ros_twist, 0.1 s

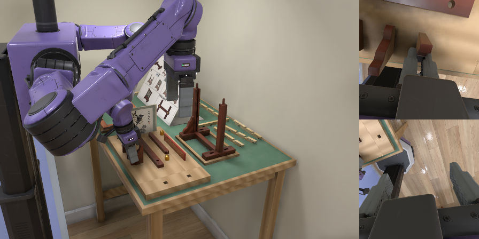R 349 -383 362, 0 0 -100, 0 -100 0, 94. L 281 -69 31, 20 4 -98, 19 -98 0, 11. Base. Camera 141 -1060 653, 27 86 -43, 96 -29 3

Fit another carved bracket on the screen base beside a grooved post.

right_twist: {linear: {x: 0.000, y: 0.000, z: 0.000}, angular: {x: 0.00, y: 0.00, z: 0.00}}
right_gripper: {position: 0.094}
left_twist: {linear: {x: 0.046, y: 0.003, z: 0.098}, angular: {x: 0.00, y: 0.00, z: 0.00}}
left_gripper: {position: 0.000}
cmd_vel: {linear: {x: 0.000, y: 0.000}, angular: {z: 0.00}}
